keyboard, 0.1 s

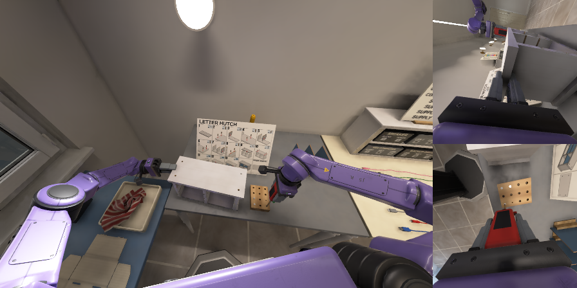R 243 567 243, -1 100 0, 14 0 99, 46. L -201 592 375, 100 0 -6, 0 100 0, 16. Base. Head -10 48. Camera 756, 0 74 67, 100 0 0

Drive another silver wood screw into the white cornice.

R> x10 L> x16
